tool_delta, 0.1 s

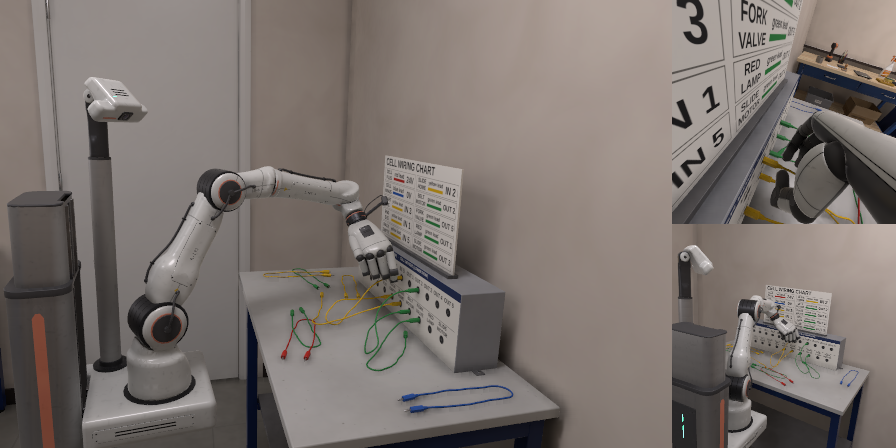R 175 445 1378, 33 94 9, 25 0 -97, 7, tips 24 47 154, 25 88 157, 9 62 102, -14 58 89, -31 56 80. Base. Camera 573, 1 20 98, 100 -4 0

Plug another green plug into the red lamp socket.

R498500500500500499499t500500500i500499500m500500503r500500503l501498503 B500500500
